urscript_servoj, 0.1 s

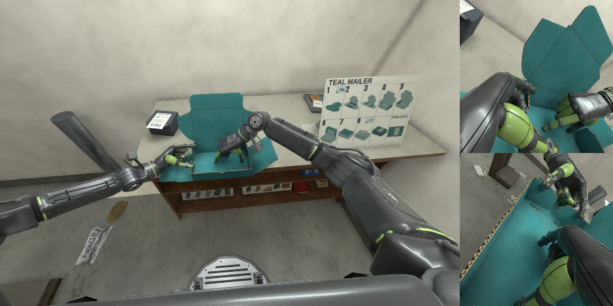R joints 62 25 -66 78 89 -67 -47, 506 -26 834, 1 1 -100, 1 100 1, 67, tips 16 -10 123, 15 101 125, 6 43 75, -10 41 66, -22 39 60. L joints 58 58 -93 97 48 20 102, 501 114 888, 1 -99 -17, -100 -1 0, 60, tips 17 5 125, 16 -97 126, 6 -44 74, -10 -40 67, -21 -39 60. Torso joints 385. Base. Head -4 49. Camera 98 -4 1351, 66 -5 -75, -7 -100 0
servoj([1.0872, 0.4320, -1.1605, 1.3630, 1.5590, -1.1721, -0.8160]) # right
rq_move(76) # right
set_thumb([0.016, -0.010, 0.123]) # right
set_index([0.015, 0.101, 0.125]) # right
set_middle([0.006, 0.043, 0.075]) # right
set_ring([-0.010, 0.041, 0.066]) # right
set_little([-0.022, 0.039, 0.060]) # right
servoj([1.0208, 1.0055, -1.6231, 1.6942, 0.8359, 0.3450, 1.7776]) # left
rq_move(95) # left
set_thumb([0.017, 0.005, 0.125]) # left
set_index([0.016, -0.097, 0.126]) # left
set_middle([0.006, -0.044, 0.074]) # left
set_ring([-0.010, -0.040, 0.067]) # left
set_little([-0.021, -0.039, 0.060]) # left
set_torso([0.385])
set_base([0.000, 0.000, 0.0000])
set_head([-0.0687, 0.8501])

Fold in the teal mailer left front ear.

servoj([1.0768, 0.4315, -1.1672, 1.3554, 1.5531, -1.1673, -0.8206]) # right
rq_move(115) # right
set_thumb([0.018, -0.007, 0.123]) # right
set_index([0.016, 0.091, 0.127]) # right
set_little([-0.021, 0.039, 0.059]) # right
servoj([1.0142, 0.9980, -1.6264, 1.6784, 0.8317, 0.3538, 1.7735]) # left
rq_move(143) # left
set_thumb([0.015, -0.010, 0.126]) # left
set_index([0.015, -0.084, 0.127]) # left
set_middle([0.006, -0.044, 0.071]) # left
set_ring([-0.010, -0.040, 0.064]) # left
set_little([-0.021, -0.039, 0.058]) # left
